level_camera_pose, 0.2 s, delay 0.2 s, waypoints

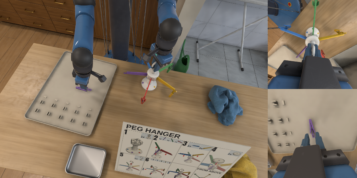R -188 670 351, -17 99 2, 13 0 99, 24. L 155 569 404, 0 100 0, 47 0 -88, 11. Camera 1556, 8 89 45, 100 -9 0
R453668338483599502513500599024 L539642351500600500547500412011

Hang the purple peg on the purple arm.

R457674337 L539642351500600500547500412000
